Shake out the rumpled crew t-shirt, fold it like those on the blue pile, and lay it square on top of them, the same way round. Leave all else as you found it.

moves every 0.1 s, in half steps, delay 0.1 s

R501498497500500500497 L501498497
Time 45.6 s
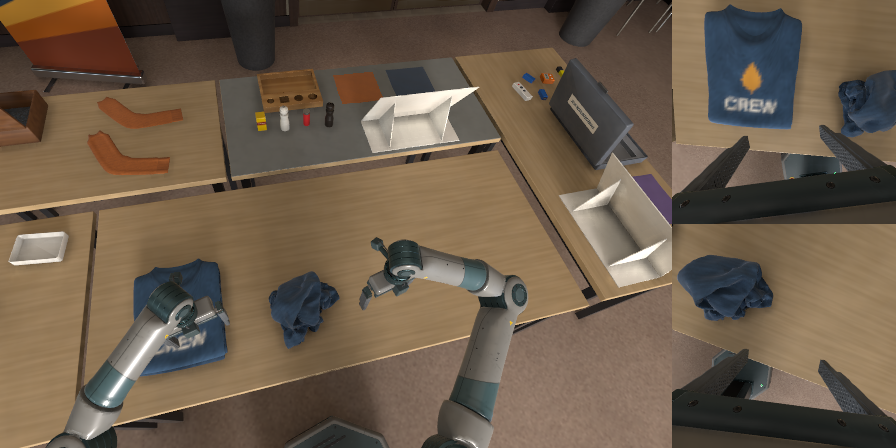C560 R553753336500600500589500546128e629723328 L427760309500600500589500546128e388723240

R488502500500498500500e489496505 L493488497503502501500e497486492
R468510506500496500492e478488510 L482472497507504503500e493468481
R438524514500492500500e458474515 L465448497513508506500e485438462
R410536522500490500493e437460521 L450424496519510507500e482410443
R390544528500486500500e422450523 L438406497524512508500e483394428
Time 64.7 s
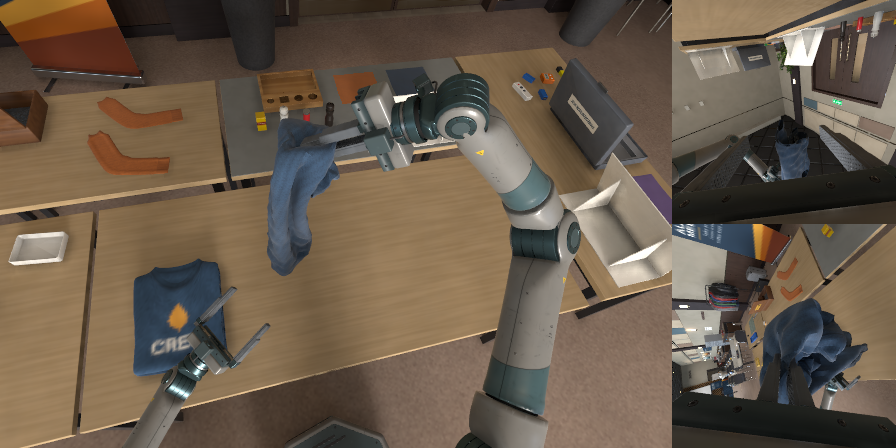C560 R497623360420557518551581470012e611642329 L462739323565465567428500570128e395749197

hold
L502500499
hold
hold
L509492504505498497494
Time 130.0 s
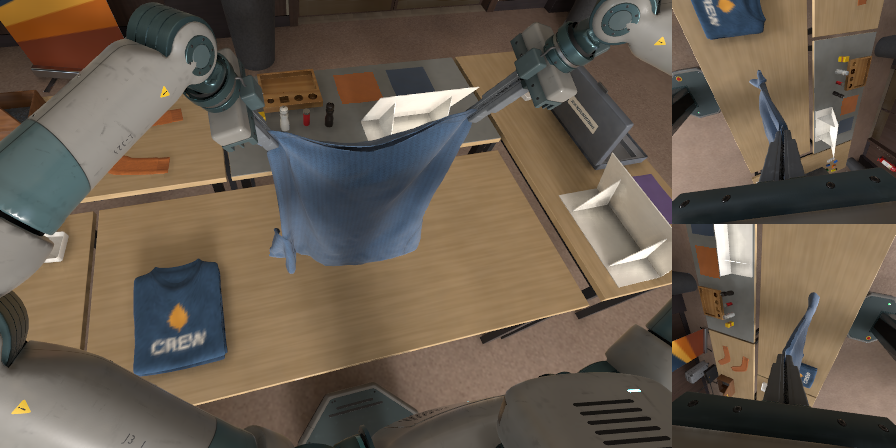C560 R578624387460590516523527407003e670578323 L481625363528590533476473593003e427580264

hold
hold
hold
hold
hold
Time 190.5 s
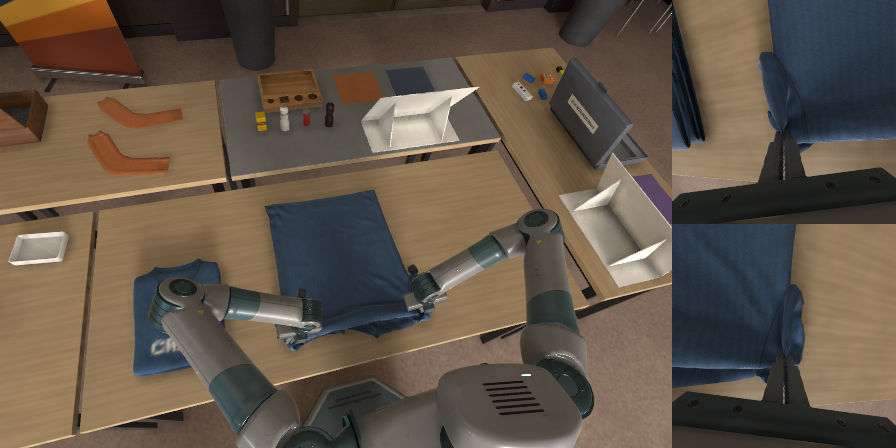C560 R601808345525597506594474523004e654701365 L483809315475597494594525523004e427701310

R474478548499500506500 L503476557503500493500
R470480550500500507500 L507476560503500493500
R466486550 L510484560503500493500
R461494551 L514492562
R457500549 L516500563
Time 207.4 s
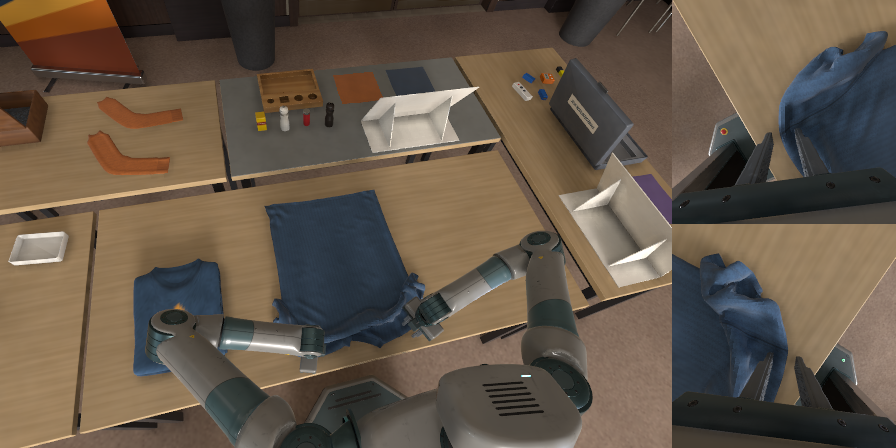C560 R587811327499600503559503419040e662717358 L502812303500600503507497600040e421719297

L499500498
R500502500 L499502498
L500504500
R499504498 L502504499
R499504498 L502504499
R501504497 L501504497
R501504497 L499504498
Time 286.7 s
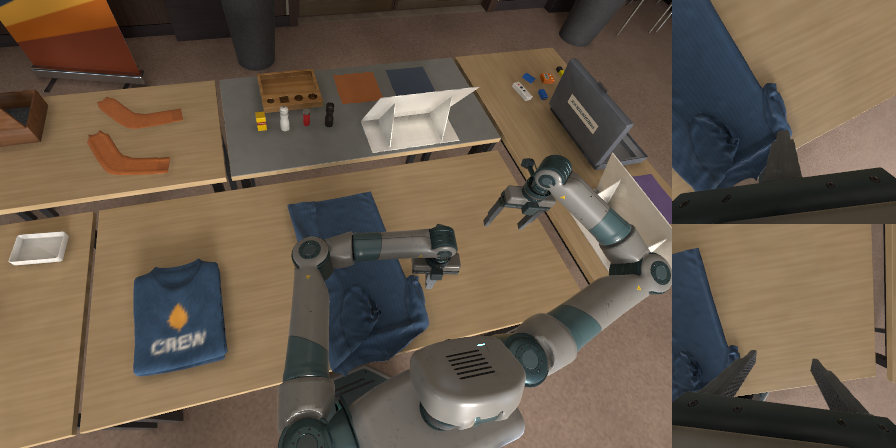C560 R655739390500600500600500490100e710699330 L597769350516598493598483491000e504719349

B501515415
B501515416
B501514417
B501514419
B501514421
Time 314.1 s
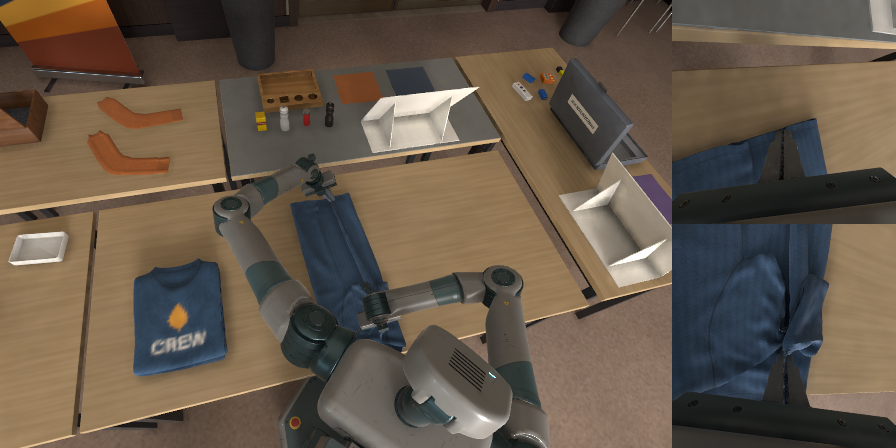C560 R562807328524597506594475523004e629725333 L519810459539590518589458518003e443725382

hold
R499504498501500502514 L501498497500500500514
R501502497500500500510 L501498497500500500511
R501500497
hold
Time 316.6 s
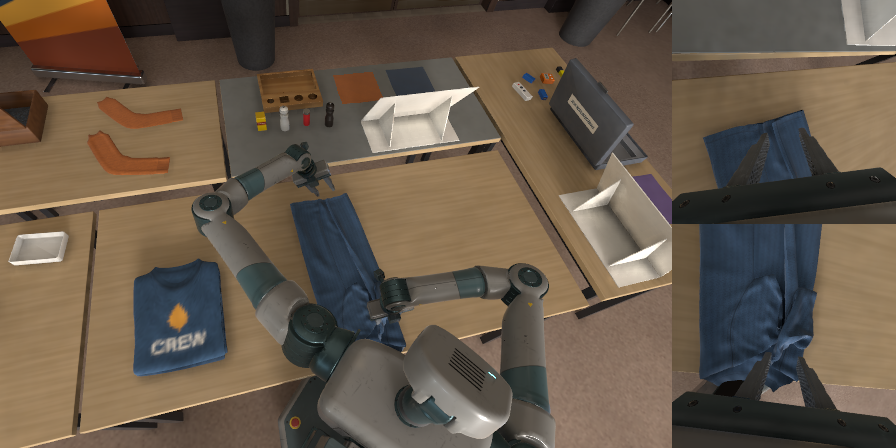C560 R562787329509600503596490524047e640716331 L511787452537591517590460516063e433715377

R517468527499500506505 L469414403493518523509
R520472528499500506500 L469414396492518524500
R520476528 L471414395493518523508
R520476528499500506500 L471414395493518523500
R517476527499500506505 L469416396492518524508
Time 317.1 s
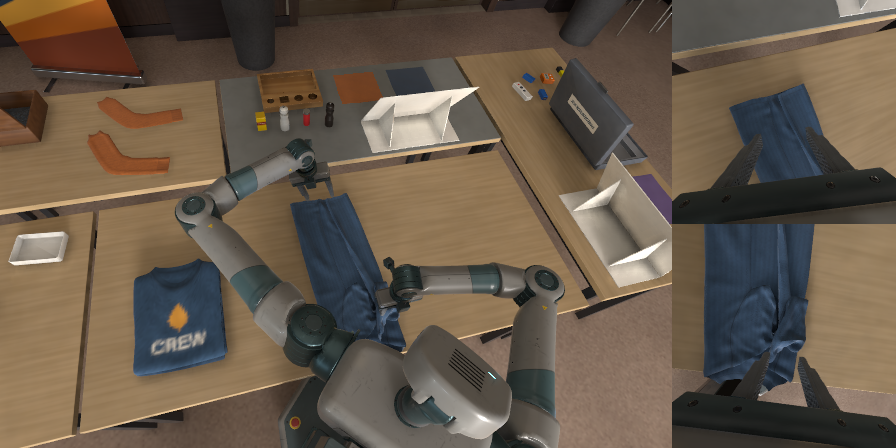C560 R565781335505600502597495525052e647713329 L505771433524597510597475507080e426708371

R518474529 L468416397492518524500
R518474529500500504500 L470414398492518524508
R520476528 L469412396492518524500
R519476526500500504503 L470414398493518523504
R517480523 L475424409494516520500
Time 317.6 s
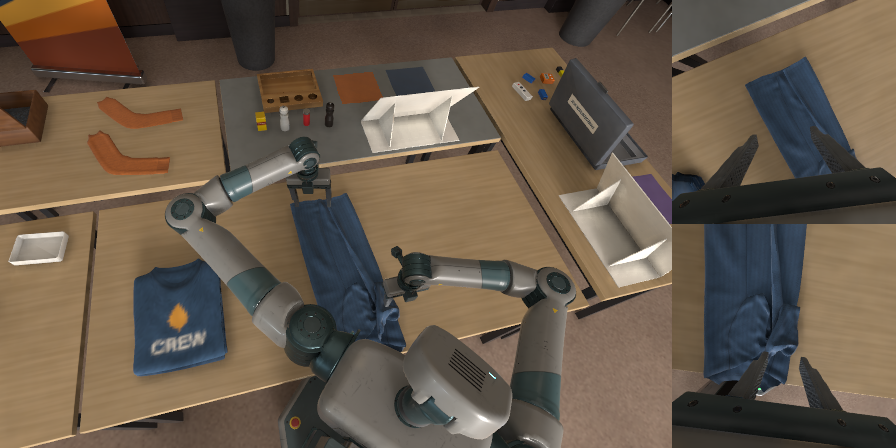C560 R569776341502600501597498525060e652710326 L499754414509600504599491496100e423704368

R512484519499500503500 L480440427495512518500
L489460453
hold
hold
R502498499
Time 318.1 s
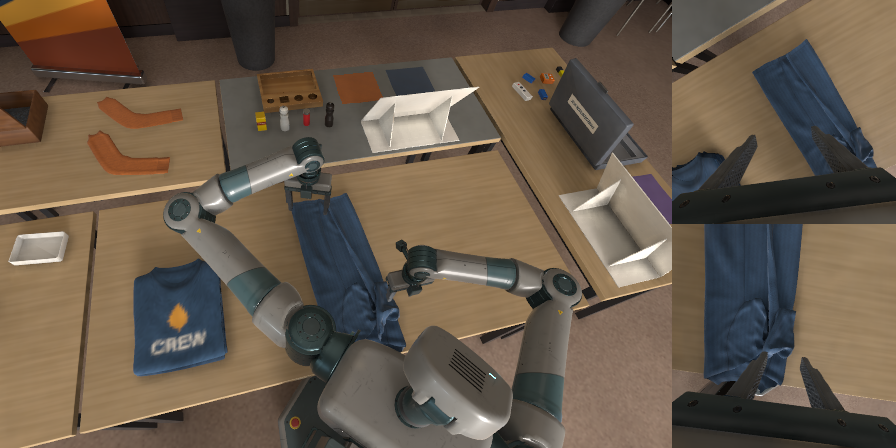C560 R571774344500600500597500525060e654709325 L496745403501600501599500490100e422702368

hold
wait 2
R503512501500500500503
R503528505499500503492
R505552508
R506570510499502503495
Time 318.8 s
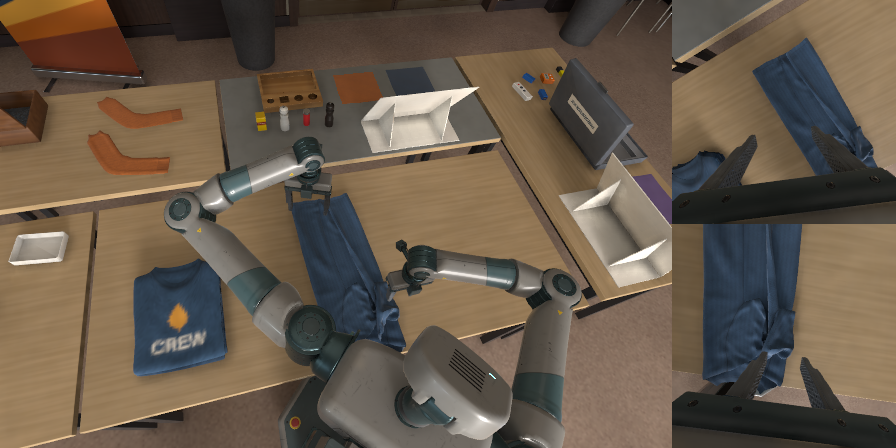C560 R571776345500600500597500525052e654710325 L496745403500600501599500489100e423702368

R508580512499502503500
R507586515499502503495
R508588516500500504500
R508588516500500504500
R506588510
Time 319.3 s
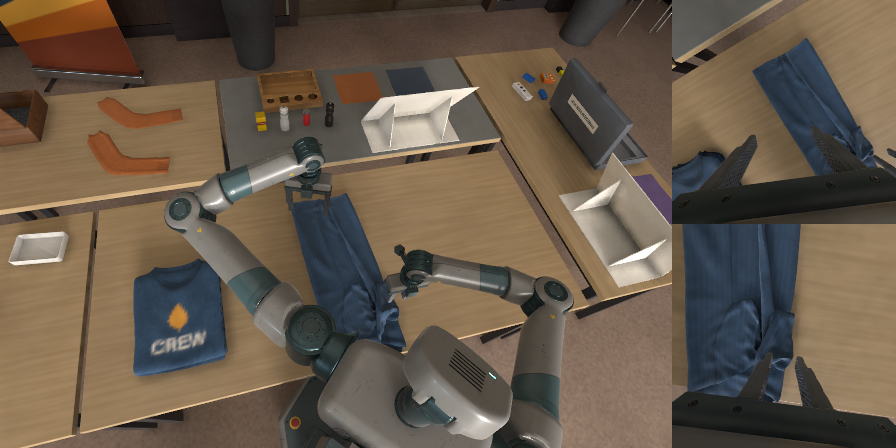C560 R572791348498600499597502524042e655720323 L496745403500600501599500489100e423702368

R504586502
R502576499
R501560497
R502536499
hold
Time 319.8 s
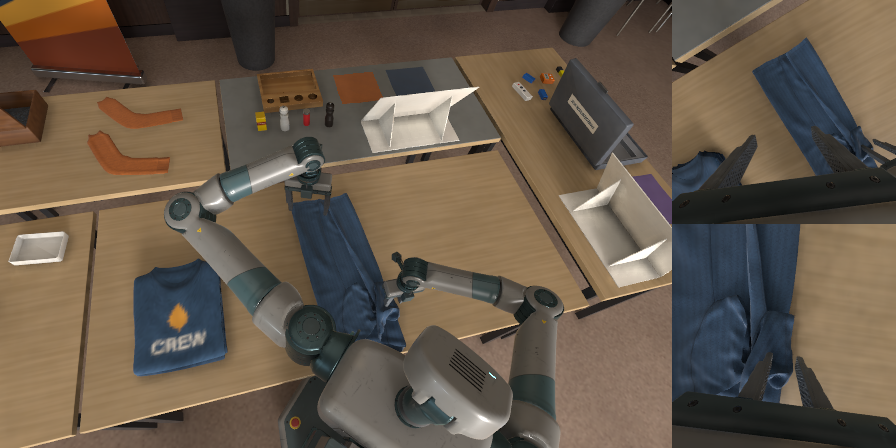C560 R573808349497600499597504524042e655731321 L496745403500600501599500489100e423702368

hold
hold
hold
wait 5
R501498497500500500492
hold
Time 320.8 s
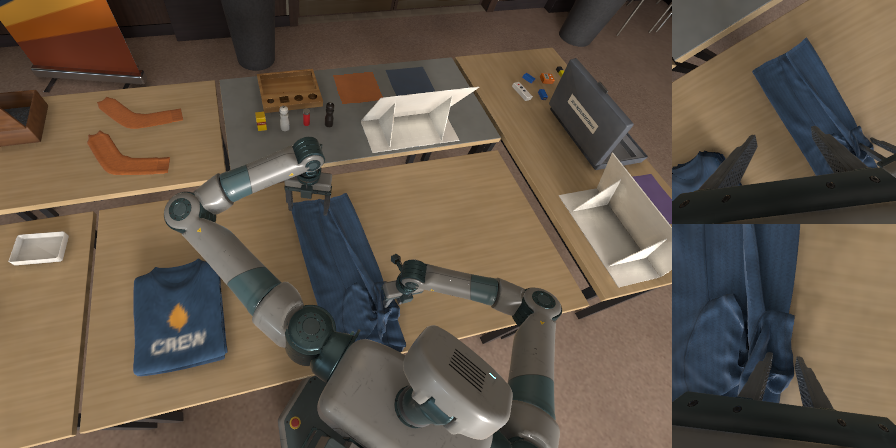C560 R573810349497600499597504524042e655732320 L496745403500600501599500489100e423702368

R501498497500500500490
R499498498500500500490
hold
hold
hold
R501498497500500500490
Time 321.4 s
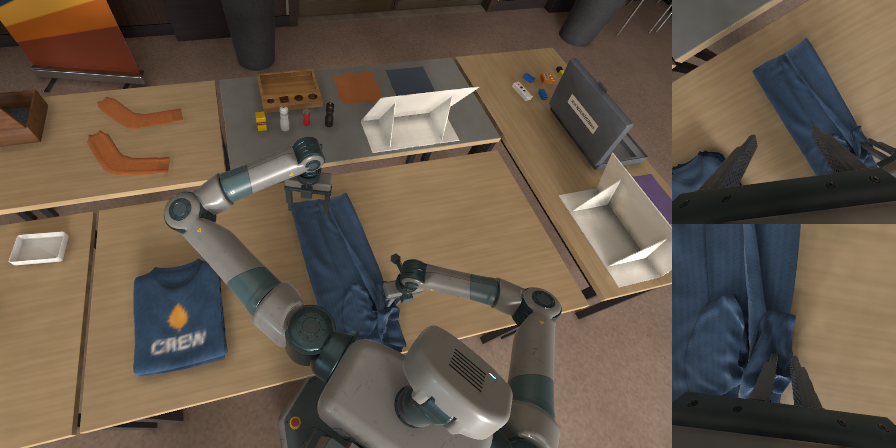C560 R573810349497600499597504524024e655732320 L496745403500600501599500489100e423702368

R501498497500500500490
hold
R501498497500500500503
R501500497500500500495
hold
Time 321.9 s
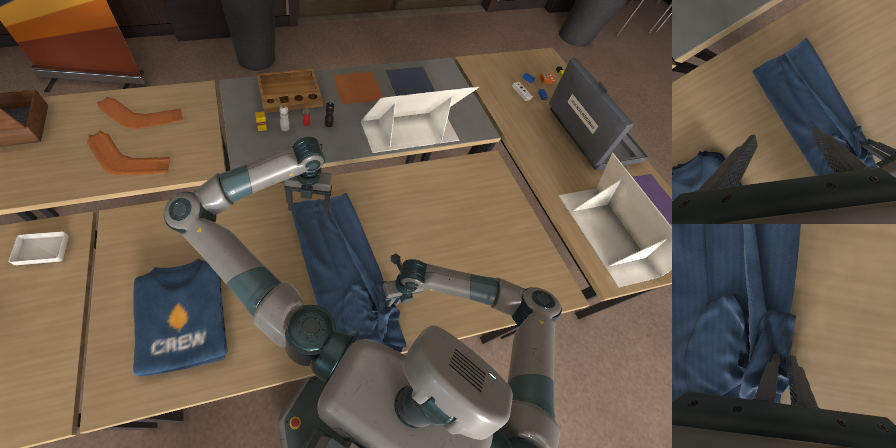C560 R573810349497600499597504524017e655732320 L496745403500600501599500489100e423702368

hold
hold
R502498499500500500495
hold
hold
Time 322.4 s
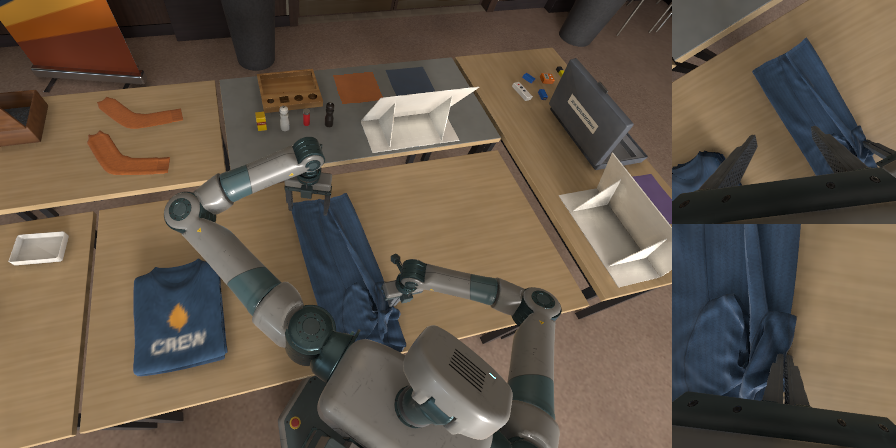C560 R573810349497600499597504524004e654732320 L496745403500600501599500489100e423702368

R501498497
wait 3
R498490497502502499500
R496478498
R491464496503504498500
R485452495
R477446493502506496500
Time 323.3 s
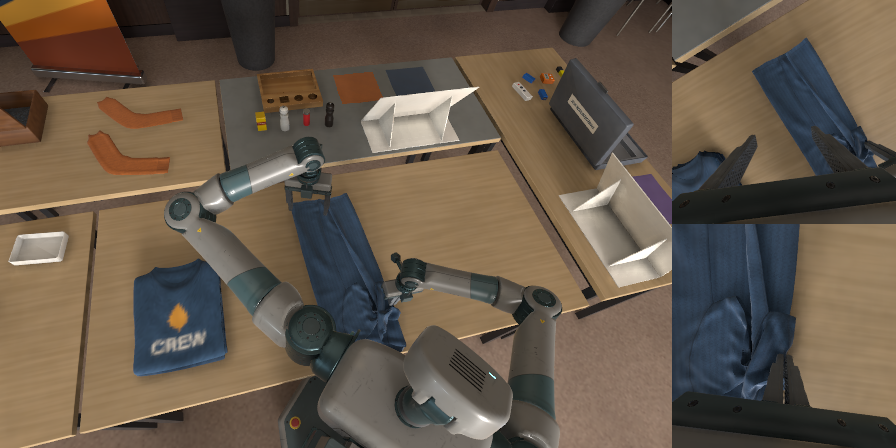C560 R572807349497600500597503522004e654731321 L496745403500600501599500489100e423702368

R471446495501508494500
R462450493502512492500
R454458491502514492500
R450462489502514492500
R449466490504514491500
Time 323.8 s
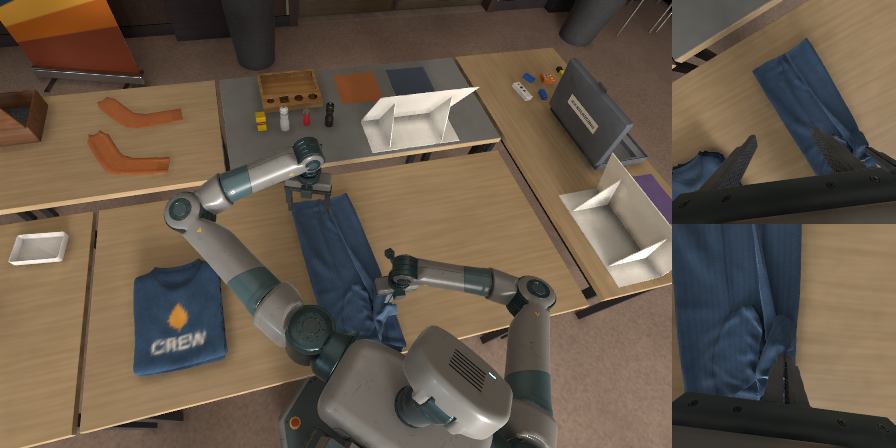C560 R565797349502600501599498516004e648725326 L496745403500600501599500489100e423702368

R447472491504516491500
R444478491504518491500
R442486492504518491500e423502525
R441492490505518490500e422502523
R443498489505516490500e420506520
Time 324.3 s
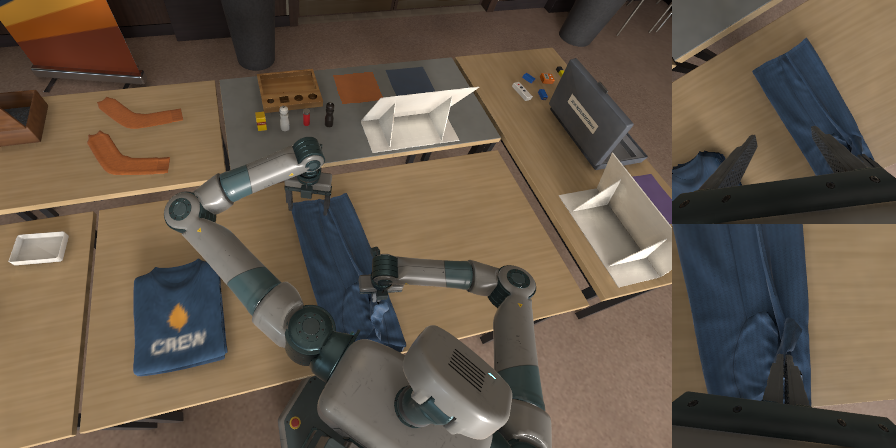C560 R554793347508600503600492505004e635722332 L496745403500600501599500489100e423702368

R446504489505516490500e419504518
R446510489505516490500
R447518491506516491500
R450526492505516492500
R454534494505514492500
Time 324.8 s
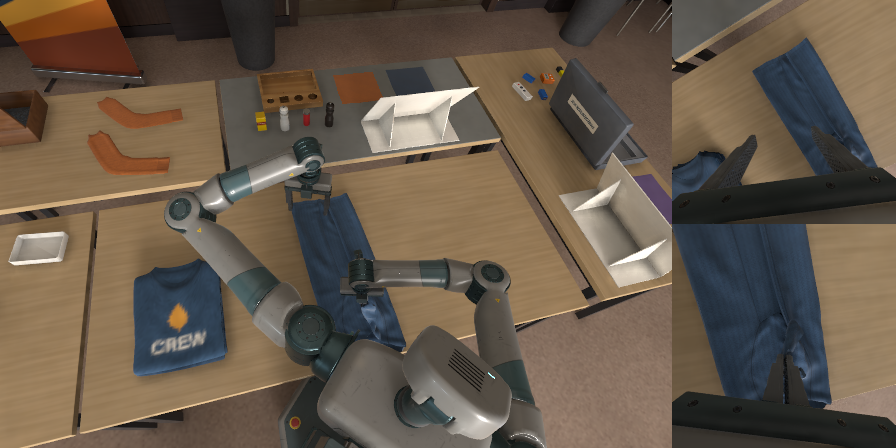C560 R543795346516599504599484493004e619723335 L496745403500600501599500489100e423702368

R462542496504512495500
R471546495504510495500e457558489
R478544495e469576482
R487538494503504498500e477578479
R492524495e486552485
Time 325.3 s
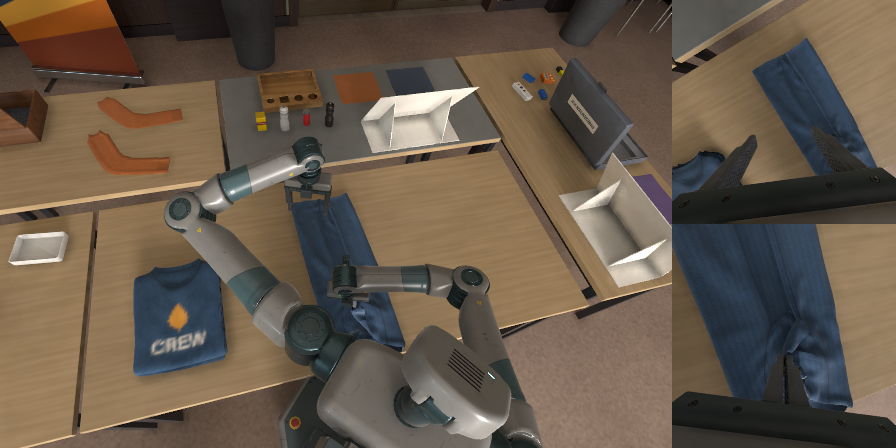C560 R537803345520598505597481486004e609731335 L496745403500600501599500489100e423702369

hold
hold
hold
hold
R498502497499500506500
R497504495496500512500
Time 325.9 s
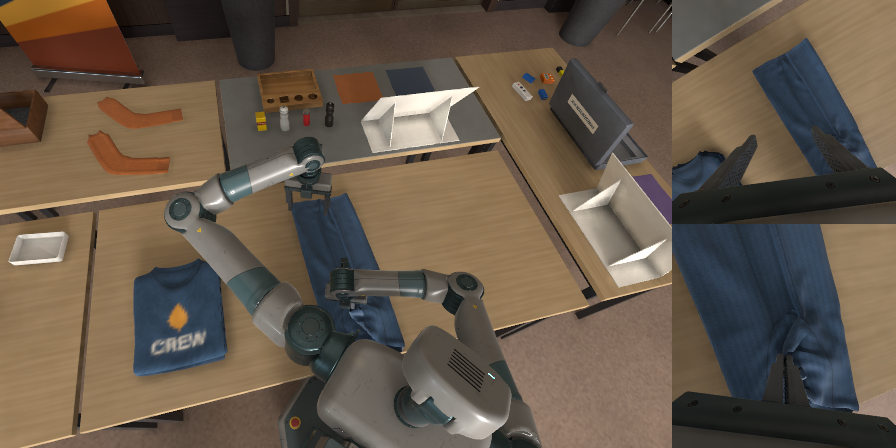C560 R536806345520598506597481485004e607737333 L496745403500600501599500489100e423702369

R493508493494500520500
R493510493492500529500
R492510491492500529500
R493508493495500525500
R494504494496500517500
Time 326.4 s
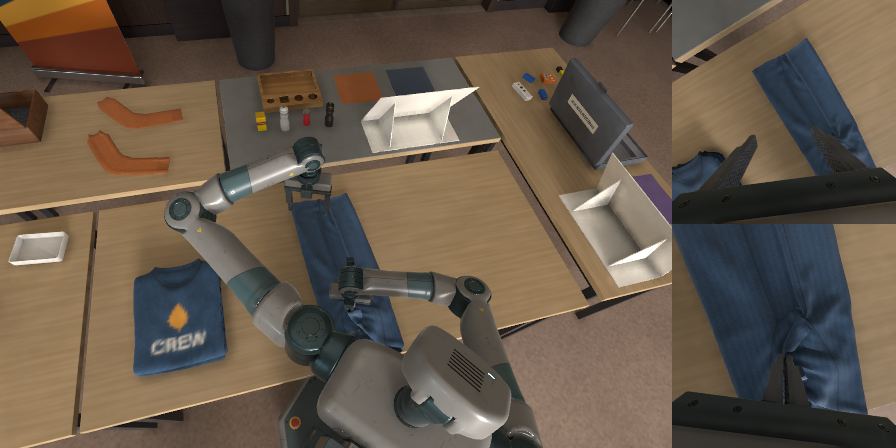C560 R535807344507600502599493486004e614741331 L496745403500600501599500489100e423702369

hold
hold
hold
hold
hold
hold
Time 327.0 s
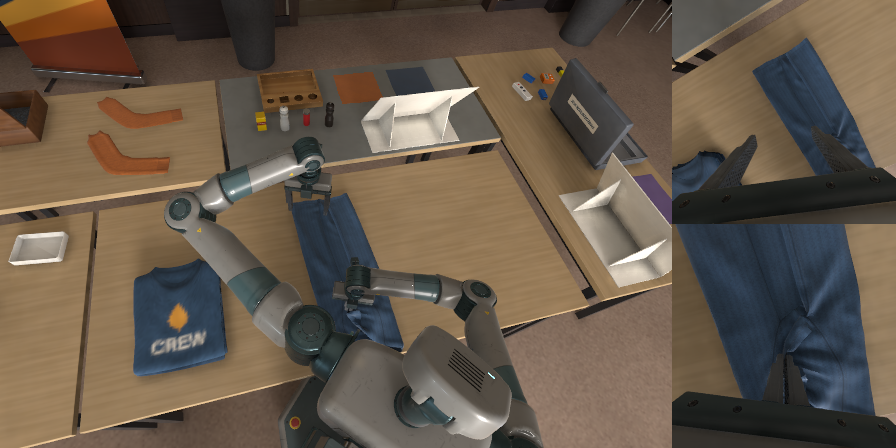C560 R534808344500600500599500486004e618743330 L496745403500600501599500489100e423702368

hold
R506492498500500500540
R511486495500498500540
R515484483499494506540
R513488468497488514540
R508492457497482521500
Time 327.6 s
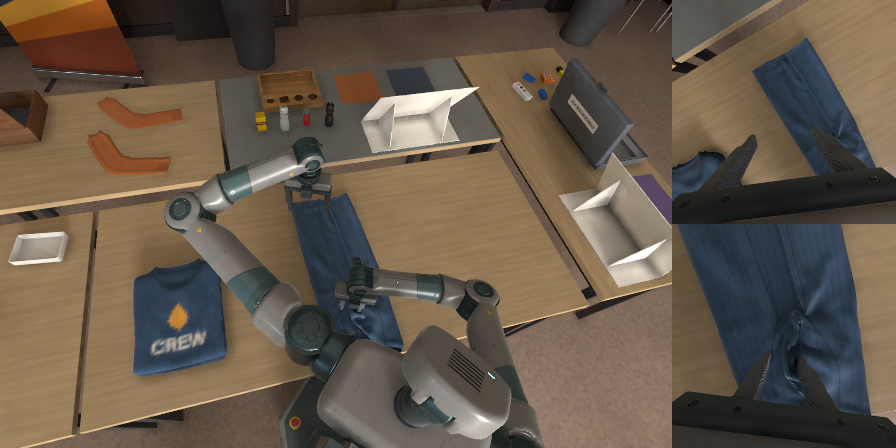C560 R535807343499600500599501487063e620743330 L496745403500600501599500489100e423702369

R502496451496480524500
R485496455497484518500
R471498459
R459498465e470520498
R455500470e461516501 L498498497
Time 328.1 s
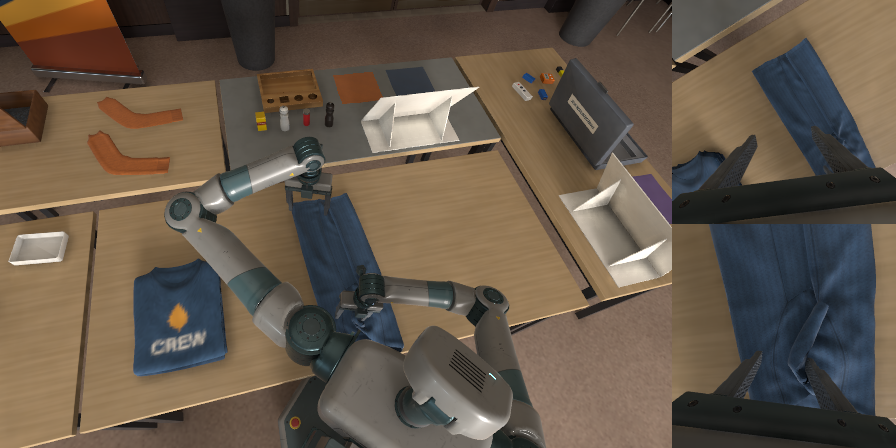C560 R534806335487599497599513497080e627746326 L496745403500600501599500489100e423702368

R453498471498500504500
R452498474497500507500
R451496475498500511500
R449494476497500514500
R454484480497500514500
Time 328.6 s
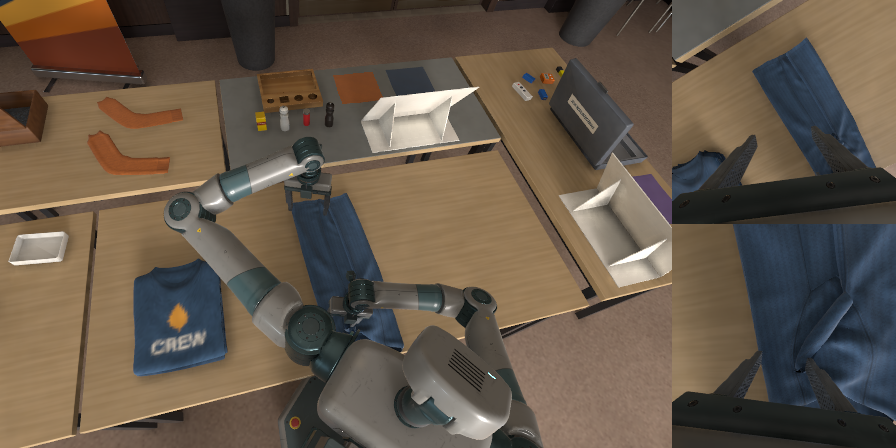C560 R524806330483599496599516498080e620749326 L496745403500600501599500489100e423702368

R464472488497500514500
R476460496
R487452501
R494446506
R498446508
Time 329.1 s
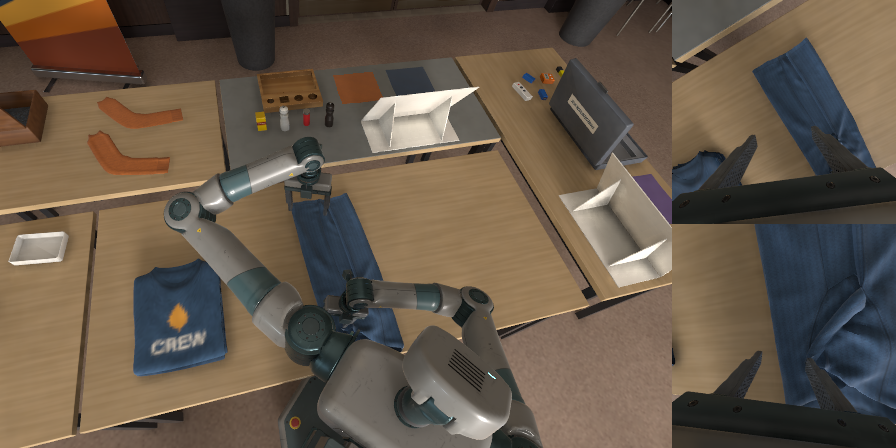C560 R518800328477597494597523497080e618750327 L496745403500600501599500489100e423702368

R500446507e491476513
R500446507
R502448506
R502450506
R502456506
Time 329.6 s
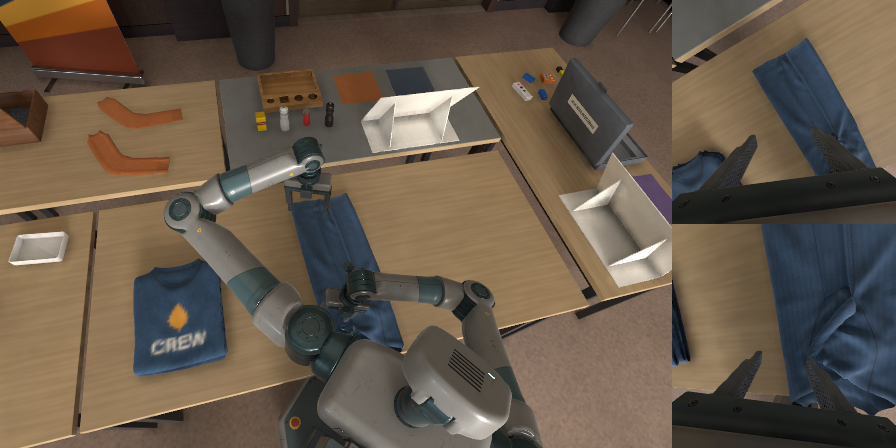C560 R518789330477597494597523497080e617744329 L496745403500600501599500489100e423702368

R500464504
R499476503
hold
hold
hold
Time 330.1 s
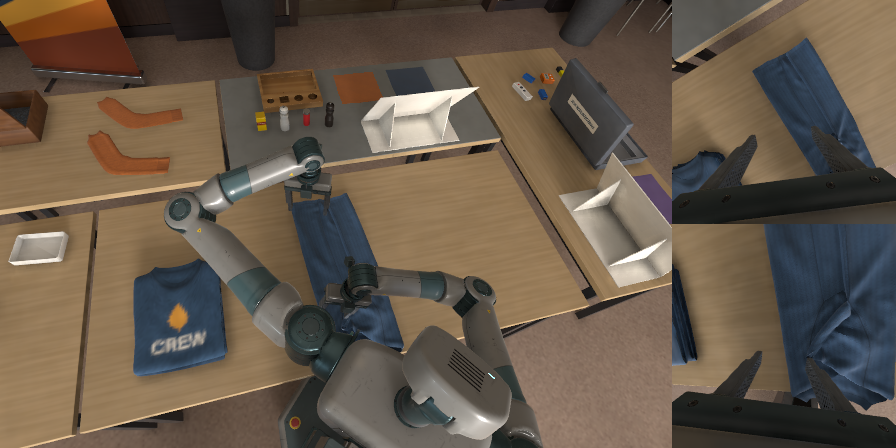C560 R518784332477597494597523497080e616740331 L496745403500600501599500489100e423702368

hold
R506500498502494499503
R513502501506486498496
R525506505511474498500
R533508507512466497496
R539512509514460496500
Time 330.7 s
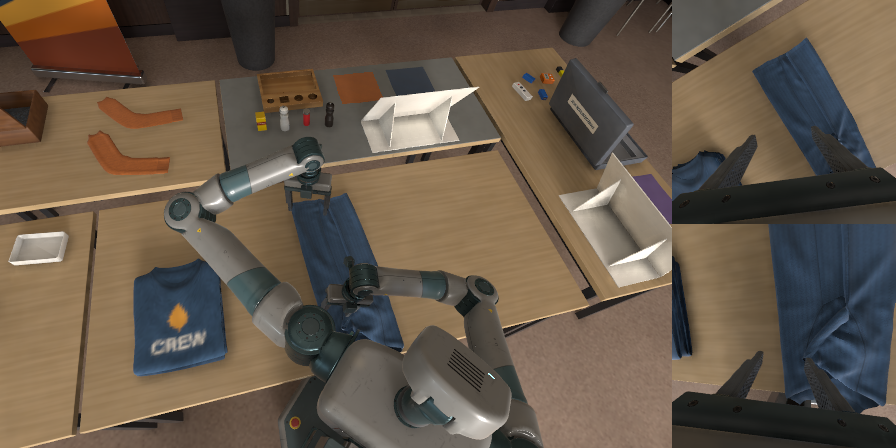C560 R520785332478597495597522506072e617739331 L496745403500600501599500489100e423702368

R543512508514458496500
R544512510514456496500e531490497
R544510510515456498494
R541510509517456496500
R541510509517456496500
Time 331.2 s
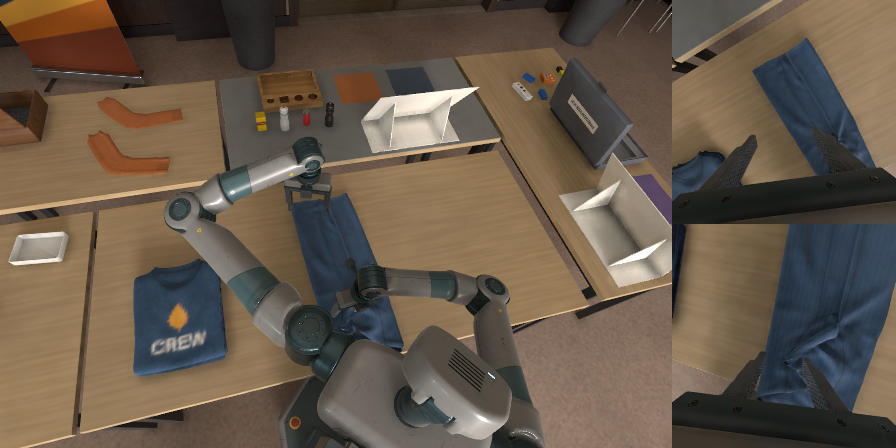C560 R528787334481598499591518536066e624737331 L496745403500600501599500489100e423702368

R541510509516456495500
R540512507514456496495
R540512507514456496500
R540512507514456496497
R539510509517456496500
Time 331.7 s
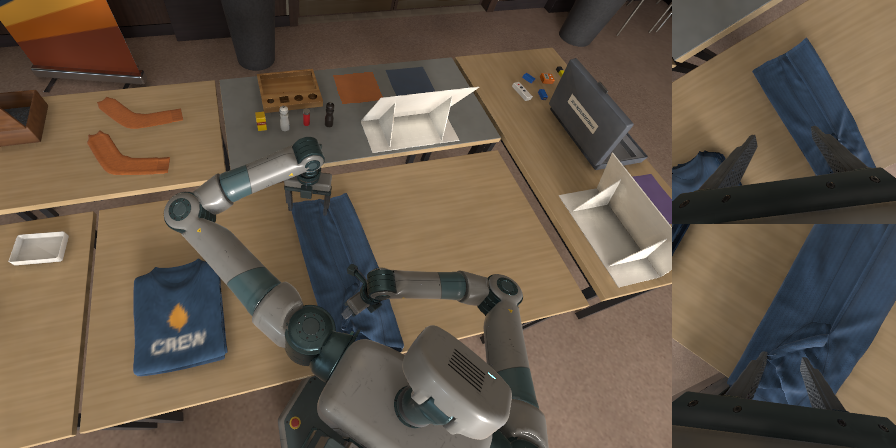C560 R536790337483599504576511564058e631733330 L496745403500600501599500489100e423702368

R536510508517456496497
R531510508517456496500
R527516509514458496500
R526540507510470496500
R524562504e521534482
